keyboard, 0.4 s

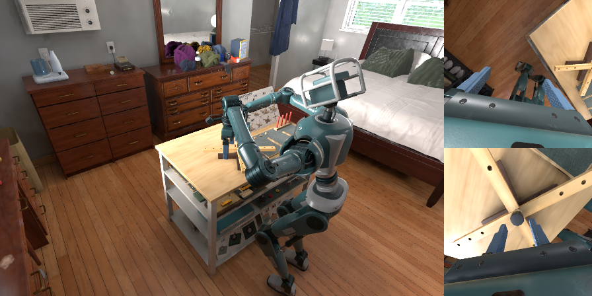R 140 835 1366, 1 100 1, 98 -1 -19, 46. L 45 591 890, 0 100 0, 23 0 97, 110. Base. Camera 978, 1 55 83, 100 -3 0

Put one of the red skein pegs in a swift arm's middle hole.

R> r7
